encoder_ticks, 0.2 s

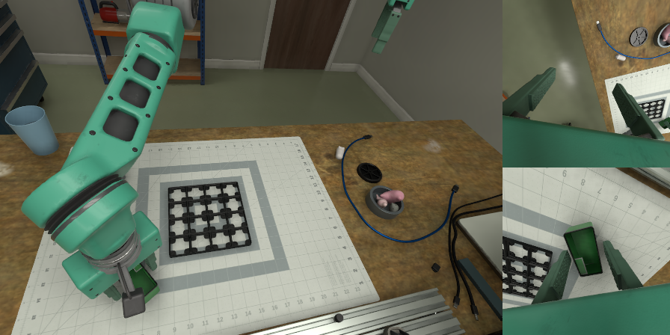R joints 74 23 15 43 150 98 100, 156 -772 930, 0 0 -100, -40 -92 0, 57. L joints -35 34 6 78 106 163 141, 468 -93 1184, 0 0 -100, 0 -100 0, 104. Torso joints 536. Base. Camera 332 -870 1414, -10 66 -74, 94 31 14
2888,2311,2217,2542,3756,3164,3184,57,1649,2430,2117,2939,3257,3907,3656,104,536,0,0,2048

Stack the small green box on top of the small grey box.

2888,2316,2210,2536,3762,3150,3190,50,1649,2430,2117,2938,3257,3907,3656,104,536,0,0,2048
